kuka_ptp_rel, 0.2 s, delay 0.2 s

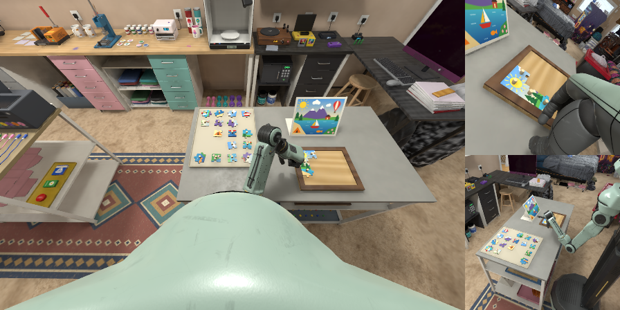R joints 19 14 117 -41 -110 52, 487 -285 82, 0 -5 -100, -5 -100 5, 11, tips 20 35 148, 21 78 150, 8 52 89, -14 48 80. Torso joints 587. Base. Head 0 57. Camera 99 -18 755, 54 1 -84, 0 -100 -1

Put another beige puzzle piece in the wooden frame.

PTP_REL {A1 -5.29, A2 -0.12, A3 0.49, A4 -0.22, A5 -1.36, A6 1.13}
GRIP(11.5)
